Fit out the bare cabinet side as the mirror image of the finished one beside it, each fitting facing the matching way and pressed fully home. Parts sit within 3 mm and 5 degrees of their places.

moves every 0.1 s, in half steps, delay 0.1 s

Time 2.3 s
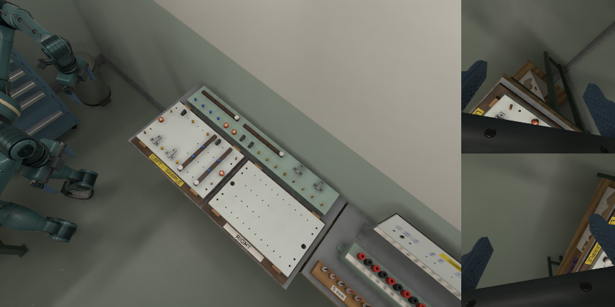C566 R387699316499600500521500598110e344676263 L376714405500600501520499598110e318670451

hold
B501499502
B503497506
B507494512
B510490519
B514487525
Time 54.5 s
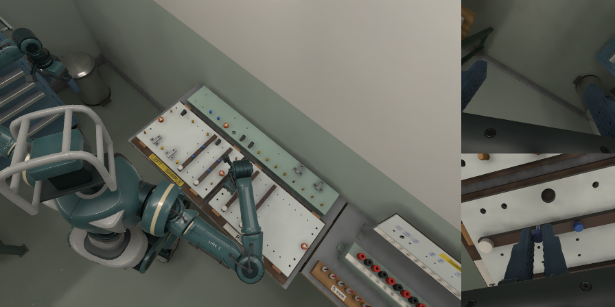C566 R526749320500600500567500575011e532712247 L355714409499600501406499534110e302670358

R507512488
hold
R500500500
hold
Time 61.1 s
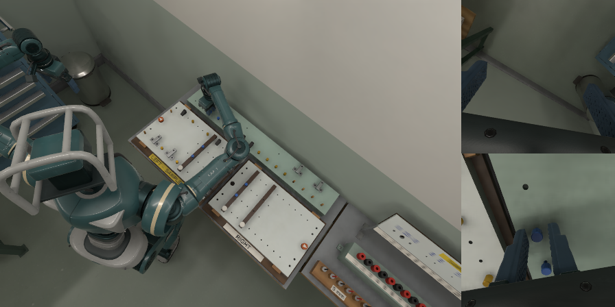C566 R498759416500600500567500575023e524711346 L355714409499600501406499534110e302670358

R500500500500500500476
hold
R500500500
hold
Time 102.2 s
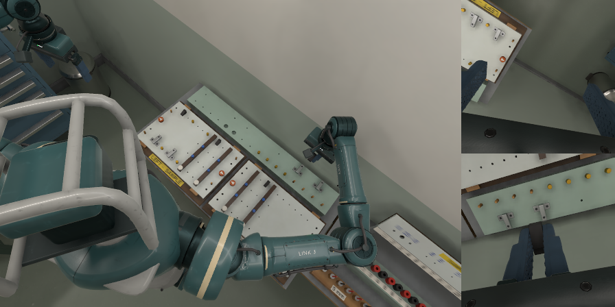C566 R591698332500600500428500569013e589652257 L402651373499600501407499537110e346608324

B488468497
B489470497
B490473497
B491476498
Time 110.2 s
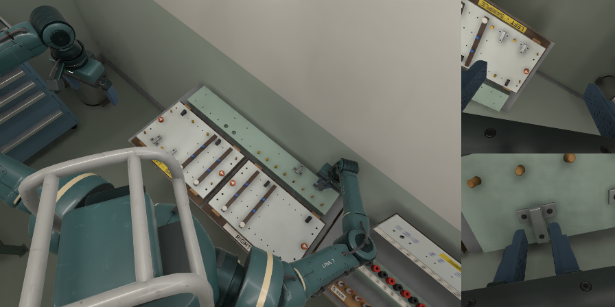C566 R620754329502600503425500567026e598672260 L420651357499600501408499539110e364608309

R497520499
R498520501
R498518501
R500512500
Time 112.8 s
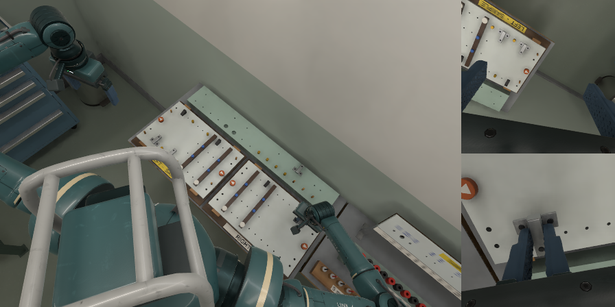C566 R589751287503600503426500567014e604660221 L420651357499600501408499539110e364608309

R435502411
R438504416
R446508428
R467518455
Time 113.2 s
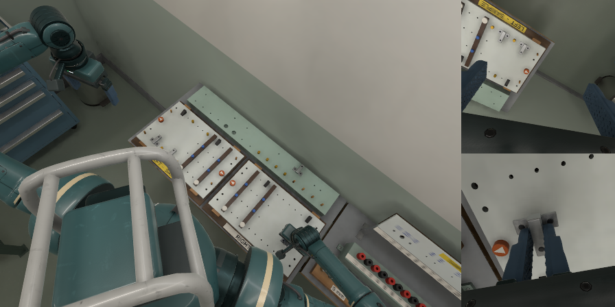C566 R575751268502600503426500567014e602654210 L420651357499600501408499539110e364608309

R486526480
R497520495
hold
hold
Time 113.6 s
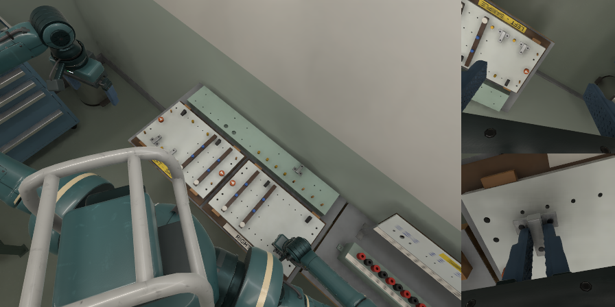C566 R570755261502600503426500567014e601655209 L420651358499600501408499539110e364608309

hold
hold
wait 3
R498506497
R495512493
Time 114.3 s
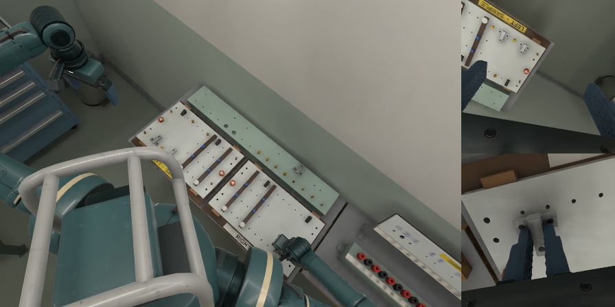C566 R570755261502600503426500567014e602655209 L420651357499600501408499539110e364608309

R495514493
R498512497
R500512500
R500512500
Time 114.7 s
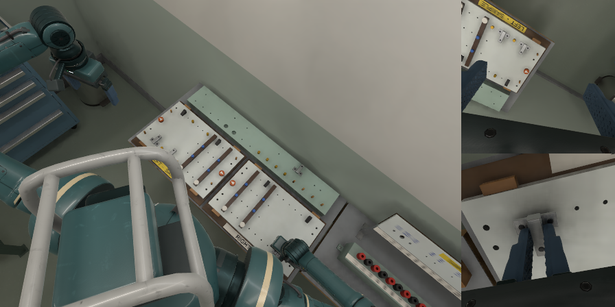C566 R570758260502600503426500567014e602656210 L420651357499600501408499539110e364608309

R500512500
R500510500
R501510502
R501510502
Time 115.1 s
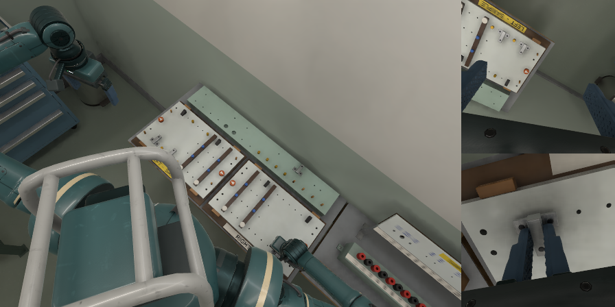C566 R570760260502600503426499567014e602658211 L420651357499600501408499539110e364608309

R501512502
R503514501
R503514501
hold
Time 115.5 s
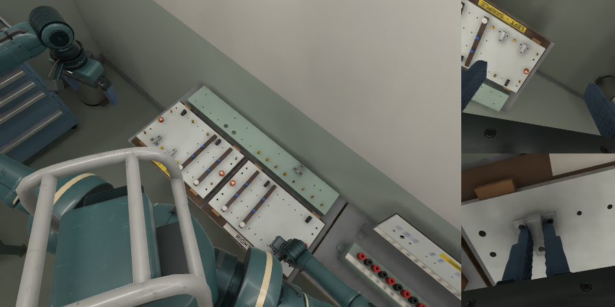C566 R569761260502600503426500567014e602658212 L420651357499600501408499539110e364608309

hold
R503498501
R502482499
R500462500
R500456500
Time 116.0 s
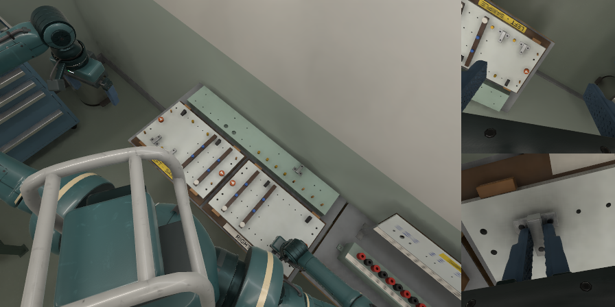C566 R570759260502600503426499567014e602657211 L421651358499600501408499539110e364608309

R500476500
R500496500
hold
R500502500
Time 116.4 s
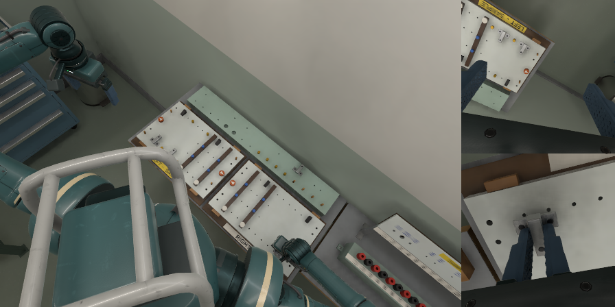C566 R570754260502600503426500567014e601654208 L420651358499600501408499539110e364608309

hold
hold
R500514500500502500500
R500526500
R500524500
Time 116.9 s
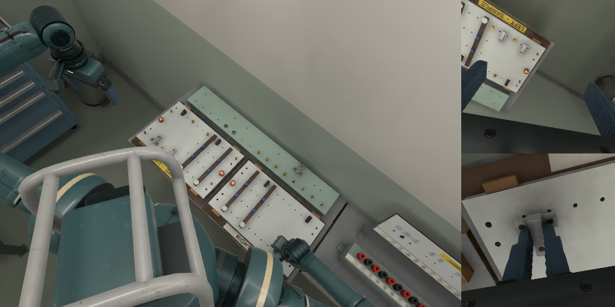C566 R570757260502600503426500568014e602656210 L420651357499600501408499539110e364608309

R500516500
R500512500
R500510500
R503510501
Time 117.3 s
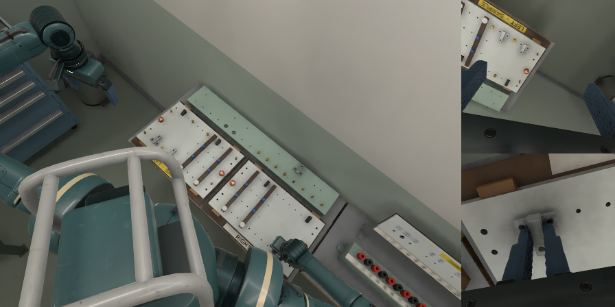C566 R570760260502600503426500568014e602657211 L420651357499600501408499539110e364608309

R503510501
R503512501
R503514501
R503516501
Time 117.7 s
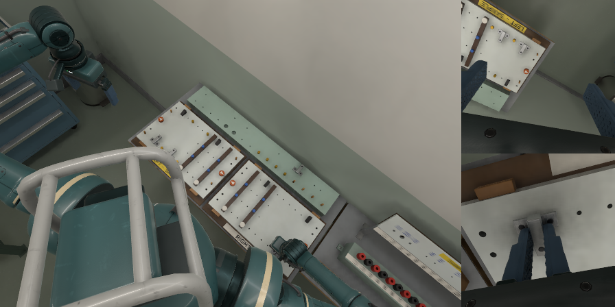C566 R569761260502600503426500568014e602658211 L420651357499600501408499539110e364608309

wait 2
R502500499
R502482499
R500464500
R500454500
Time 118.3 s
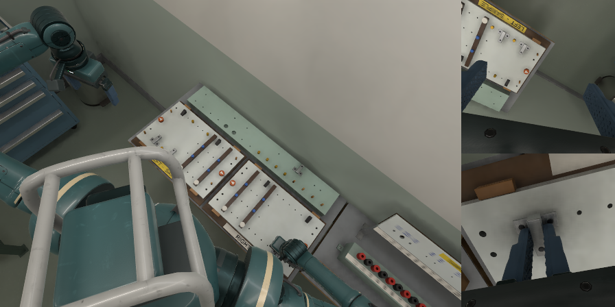C566 R570759260502600503426499568014e602656210 L421651358499600500408499539110e364608309

hold
hold
R501504502
R500502500
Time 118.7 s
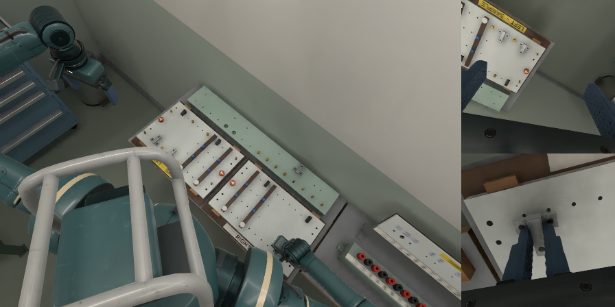C566 R570754260502600503426500568014e601654208 L420651358499600501408499539110e364608309

hold
hold
R500512500
R500524500
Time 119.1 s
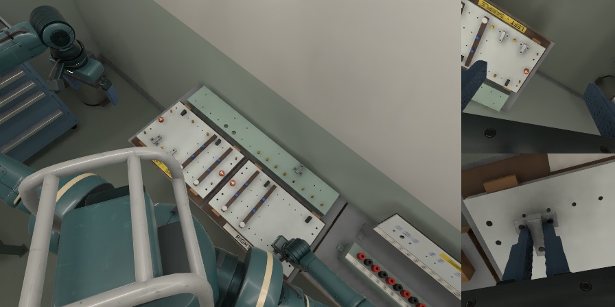C566 R570755260502600503426500568014e601654209 L420651357499600501408499539110e364608309

R500524500
R500516500
R500512500
R500512500
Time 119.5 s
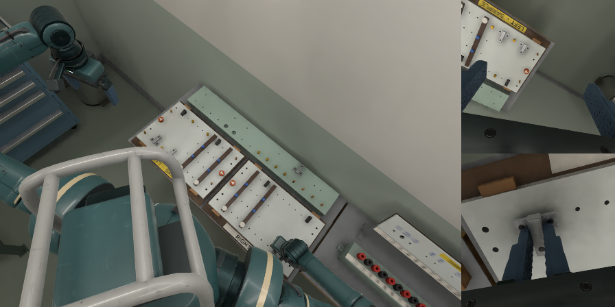C566 R570759260502600503426500568014e602657210 L420651358499600501408499539110e364608309

R500510500
R500510500
R500510500
R500514500
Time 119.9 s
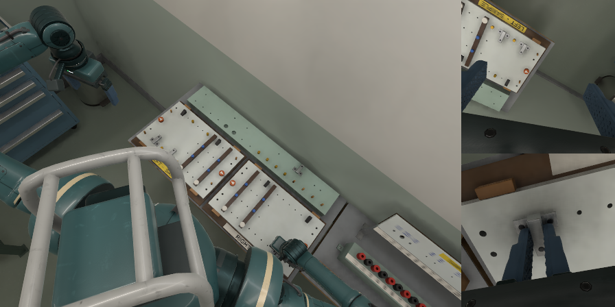C566 R569761260502600503426500568014e602658211 L420651357499600501408499539110e364608309

hold
hold
hold
R502506499
R502500499
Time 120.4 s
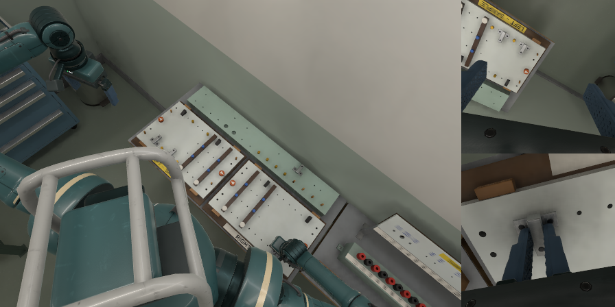C566 R569761260502600503426500568014e602658211 L420651357499600501408499539110e364608309

R500498500
hold
hold
hold
R500498500500500500515
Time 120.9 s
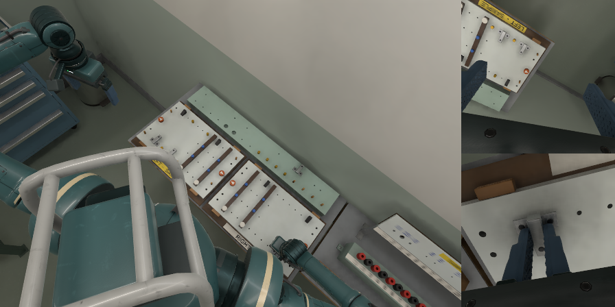C566 R569761260502600503426500568014e602658211 L420651358499600501408499539110e364608309

R500498500500500500507
hold
hold
R500496500
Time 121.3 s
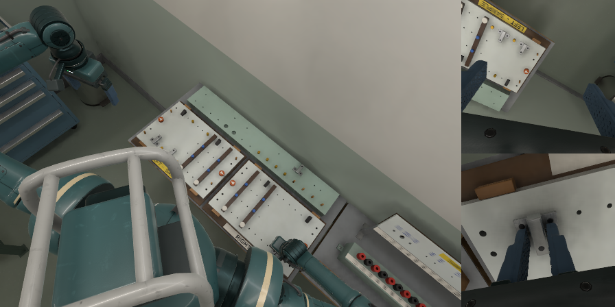C566 R569761260502600503426500568021e602658211 L420651357499600501408499539110e364608309

R500480500
R502462506500500500505
R513462537
R524472574
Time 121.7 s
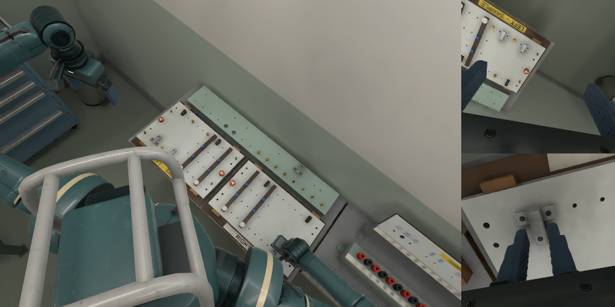C566 R570755262502600503426500568026e602656210 L420651357499600501408499539110e364608309

R530488593
R532496599
R532500599
R533500601
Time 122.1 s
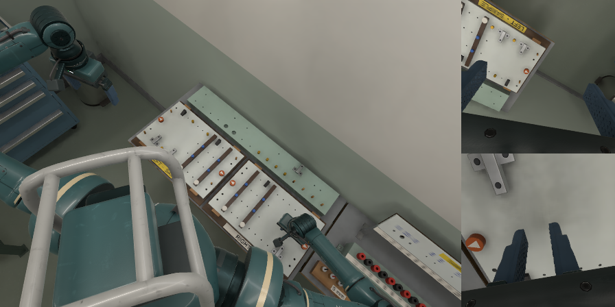C566 R576753282502600503426500567026e603662218 L420651358499600501408499539110e364608309

R533500601e502530574
R533500601
R532500599
R533500598
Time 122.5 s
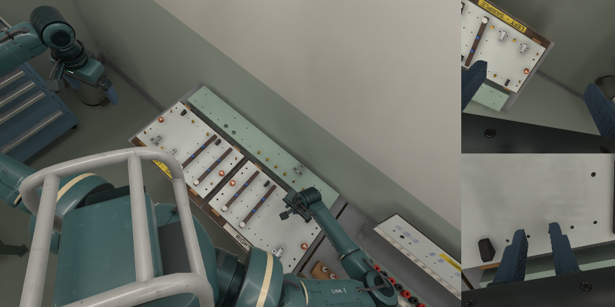C566 R584753304502600503426500567026e603669234 L420651358499600501408499539110e364608309

R533500598500498500500
R532500599
R532500599
R535500597
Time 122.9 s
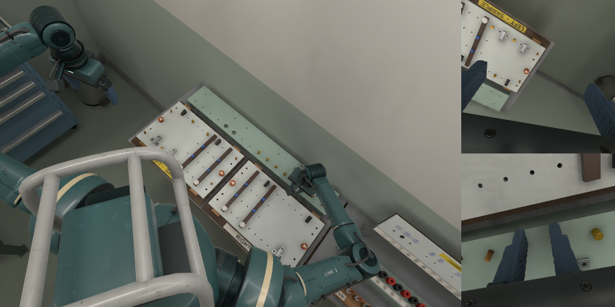C566 R590754325502600502425500567026e600674251 L420651357499600501408499539110e364608309

R537500589
R534498578
R527500557
R519500535
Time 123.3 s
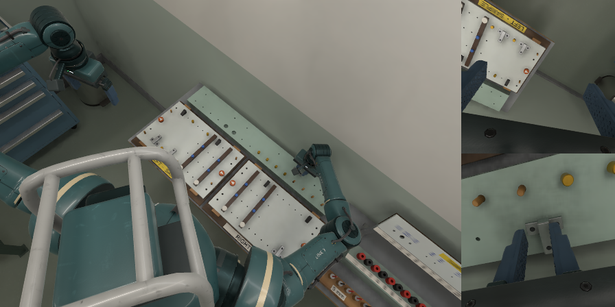C566 R598753344502600502425500567026e592676269 L420651358499600501408499539110e364608309

R511500517
hold
hold
hold
hold
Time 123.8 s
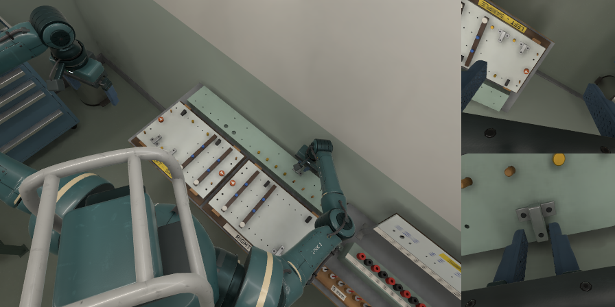C566 R599753347502600503425500567026e589676275 L420651357499600501408499539110e364608309

hold
hold
R499502498
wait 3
R497508499
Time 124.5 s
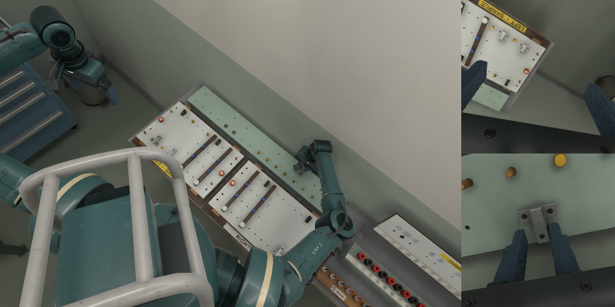C566 R599754347502600503425500567026e589677274 L420651357499600501408499539110e364608309

R494516499
R496520498
R500520500
R500516500
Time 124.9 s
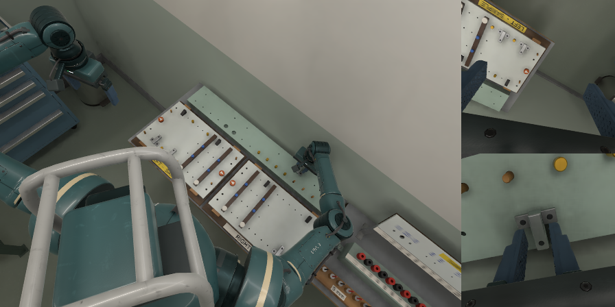C566 R599758347502600503425500567026e588678275 L420651357499600501408499539110e364608309

R498512501
R500506500
hold
hold
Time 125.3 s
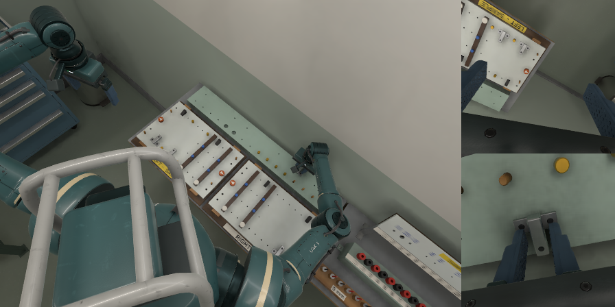C566 R599759347502600503425500567026e587679275 L420651357499600501408499539110e364608309

R500500500500500500474
hold
hold
hold
hold
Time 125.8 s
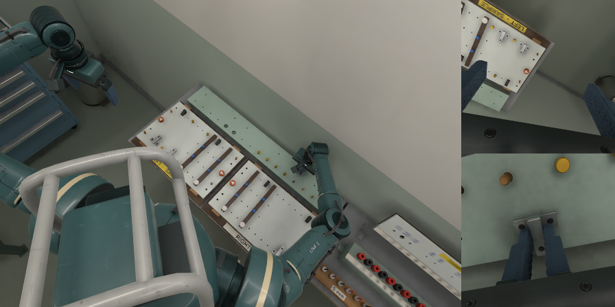C566 R599759347502600503425500567014e588679275 L420651357499600501408499539110e364608309

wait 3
R499478498
R495456493
R476456465
R457468433
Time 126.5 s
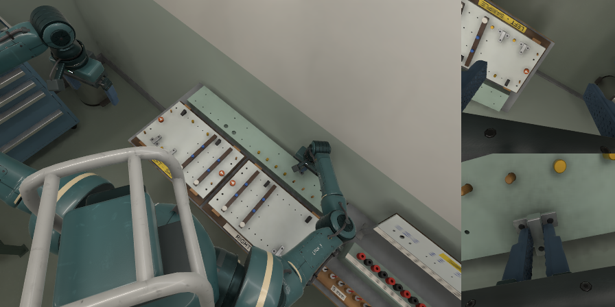C566 R598753345503600503425500567014e590677273 L420651358499600501408499539110e364608309

R443484413
R437496408
R436502406
R438502406
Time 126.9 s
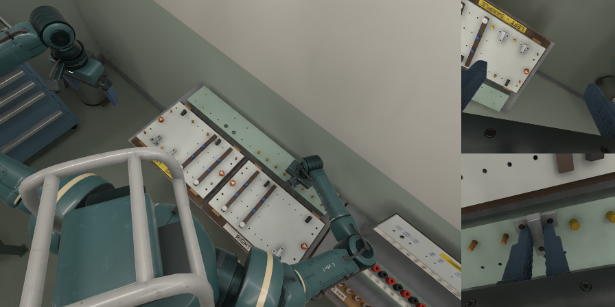C566 R585750327503600503425500567014e599674257 L420651357499600501408499539110e364608309

R438502406
R436504406500500500500
R436504406
R437502408
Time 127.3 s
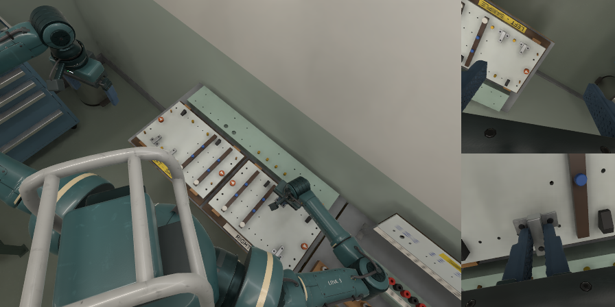C566 R570750304503600503425500567014e602672239 L420651357499600501408499539110e364608309

R438502406
R440502408
R441504414
R448508424
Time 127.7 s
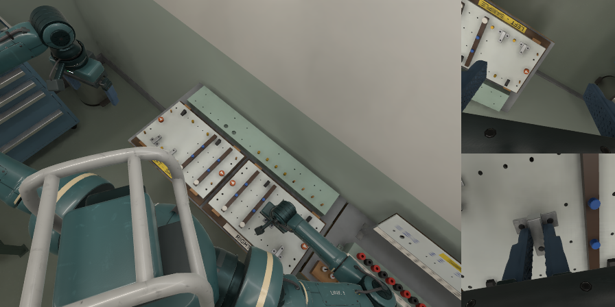C566 R559750286503600503425500567014e603671231 L420651357499600501408499539110e364608309

R469518451
R488526479
R497520495
hold
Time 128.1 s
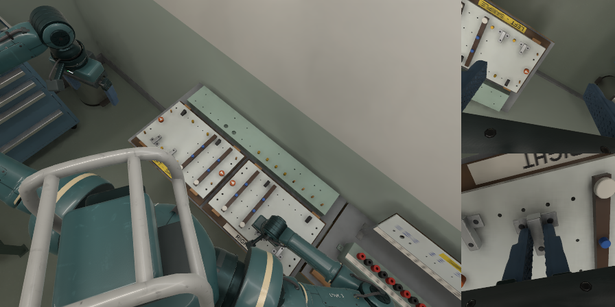C566 R553754277502600503426500567014e602672227 L420651357499600501408499539110e364608309

hold
hold
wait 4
R496504498
R493510493
